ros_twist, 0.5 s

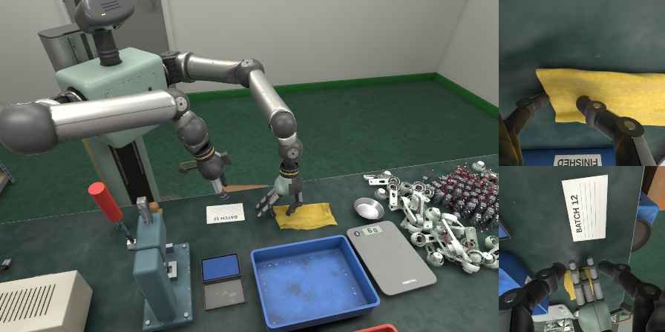R 542 -49 138, 23 21 -95, -63 78 2, 37, tips 0 -28 145, 23 103 129, 0 27 146, -23 102 129. L 709 73 18, 16 -19 -97, 80 61 2, 31, tips 0 2 143, 23 -101 131, 0 -46 146, -23 -99 132. Camera 941 -516 759, -42 63 -65, 83 55 0

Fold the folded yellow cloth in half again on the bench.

right_twist: {linear: {x: 0.000, y: 0.000, z: 0.000}, angular: {x: 0.00, y: 0.00, z: 0.00}}
right_gripper: {position: 0.038}
right_thumb: {thumb_x: 0.000, thumb_y: 0.000, thumb_z: 0.000}
right_index: {index_x: 0.000, index_y: 0.000, index_z: 0.000}
right_middle: {middle_x: 0.000, middle_y: 0.000, middle_z: 0.000}
right_ring: {ring_x: 0.000, ring_y: 0.000, ring_z: 0.000}
left_twist: {linear: {x: 0.000, y: 0.000, z: 0.000}, angular: {x: 0.00, y: 0.00, z: 0.00}}
left_gripper: {position: 0.000}
left_thumb: {thumb_x: 0.000, thumb_y: -0.013, thumb_z: -0.003}
left_index: {index_x: 0.000, index_y: 0.016, index_z: 0.012}
left_middle: {middle_x: 0.000, middle_y: 0.022, middle_z: -0.005}
left_ring: {ring_x: 0.000, ring_y: 0.019, ring_z: 0.013}
